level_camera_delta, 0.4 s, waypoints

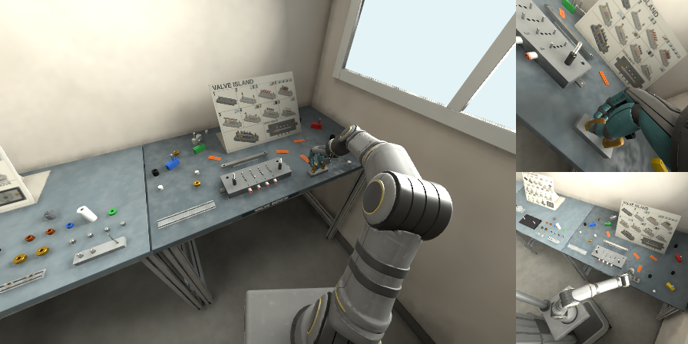R 225 503 555, 0 100 0, -44 0 90, 9, tips 13 28 105, 18 49 105, 3 51 106. Base. Camera 551, 0 70 72, 100 0 0

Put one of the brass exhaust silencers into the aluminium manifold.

R489470497500491500491t500511497i499496498m500495498
